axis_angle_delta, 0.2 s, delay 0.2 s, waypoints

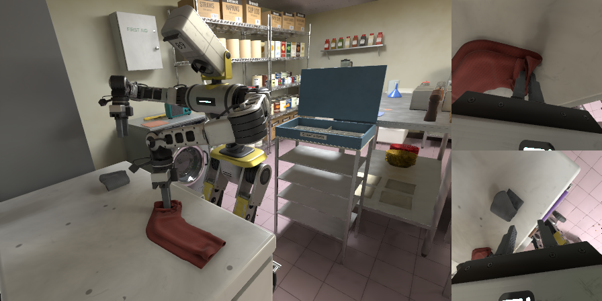R 374 -250 1031, 16 7 -98, -67 -72 -16, 44. L 422 135 869, 9 10 -99, -67 -73 -14, 8. Base. Camera 717 721 1266, -66 -67 -34, -70 71 -6

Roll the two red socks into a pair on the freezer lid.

right position: 0.0 0.1 -0.1
left position: 0.4 0.3 0.5; rotation: -0.76 0.63 0.16 7.1; gripper: 0.6
base: 0.0 0.0 0.0
